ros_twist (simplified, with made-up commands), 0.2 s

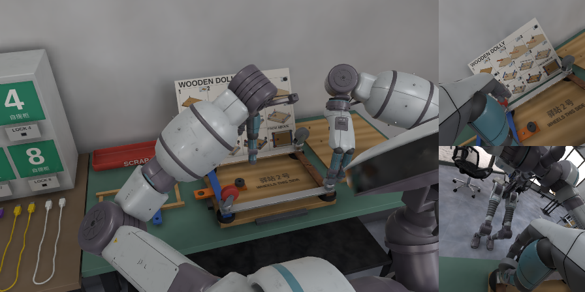R 605 -169 128, 0 1 -100, -90 45 0, 17, tips 21 38 153, 30 76 154, 5 74 156. L 688 86 213, 0 0 -100, -100 0 0, 119, tips 21 14 152, 30 -130 154, 6 -130 154. Base. Camera -89 341 771, 80 -19 -57, -25 -97 -3

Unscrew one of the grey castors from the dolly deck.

right_twist: {linear: {x: 0.008, y: -0.001, z: 0.000}, angular: {x: 0.00, y: 0.00, z: 0.71}}
right_gripper: {position: 0.002}
right_thumb: {thumb_x: 0.000, thumb_y: 0.000, thumb_z: 0.000}
right_index: {index_x: 0.000, index_y: 0.000, index_z: 0.000}
right_middle: {middle_x: 0.000, middle_y: 0.000, middle_z: 0.000}
left_twist: {linear: {x: 0.000, y: 0.000, z: 0.000}, angular: {x: 0.00, y: 0.00, z: 0.00}}
left_gripper: {position: 0.119}
left_thumb: {thumb_x: 0.000, thumb_y: 0.000, thumb_z: 0.000}
left_index: {index_x: 0.000, index_y: 0.000, index_z: 0.000}
left_middle: {middle_x: 0.000, middle_y: 0.000, middle_z: 0.000}
cmd_vel: {linear: {x: 0.000, y: 0.000}, angular: {z: 0.00}}
